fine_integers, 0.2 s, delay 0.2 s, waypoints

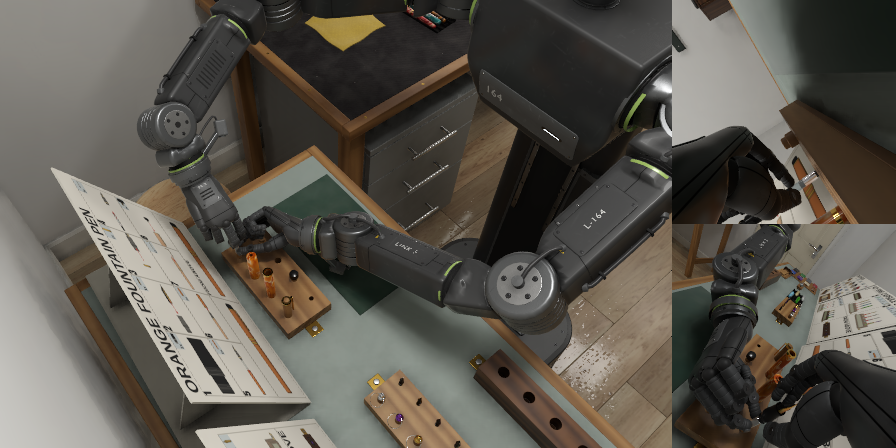R 570 -201 105, -6 1 -100, 6 100 1, 20, tips 12 23 105, 20 55 106, 5 55 105, -8 34 55, -18 33 50. L 557 -196 55, 94 -25 -24, 26 97 0, 0, tips 13 -31 105, 14 -47 105, 5 -37 62, -8 -34 56, -18 -33 50. Base. Camera 791 344 917, -37 -45 -81, -78 63 0
56951,-20075,10504,-991,-30781,-148,1954,1214,2309,10458,2036,5528,10554,499,5518,10507,-847,3410,5537,-1781,3262,4974,55667,-19637,5462,2329,18018,-1865,0,1267,-3148,10455,1357,-4723,10501,525,-3667,6242,-832,-3373,5554,-1823,-3287,5003,0,0,0

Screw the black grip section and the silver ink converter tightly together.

56923,-20031,10534,-1209,-30830,125,867,1214,2906,10458,2037,4905,10556,499,5020,10507,-850,3415,5479,-1764,3253,4967,55741,-19630,5456,2323,17900,-1874,0,1274,-3113,10461,1363,-4636,10473,517,-3667,6181,-834,-3374,5563,-1765,-3290,4911,41,-22,4
